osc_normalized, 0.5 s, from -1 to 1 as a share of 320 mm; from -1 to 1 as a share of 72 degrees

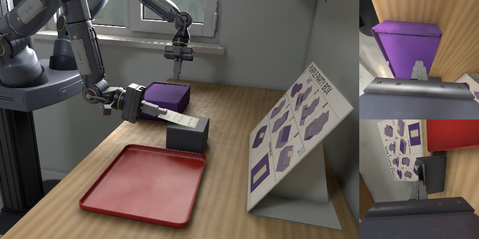R 619 -238 94, 98 1 -20, -20 0 -98, 0. L 577 92 123, 1 -37 -93, 100 0 1, 0. Base. Camera 864 -1086 437, -20 90 -38, 97 24 5

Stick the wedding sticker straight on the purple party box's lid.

[-0.058, 0.068, 0.183, -0.001, -0.049, 0.002, 1.00, -0.001, -0.001, 0.001, 0.000, 0.000, 0.000, 1.00, 0.000, 0.000, 0.000]
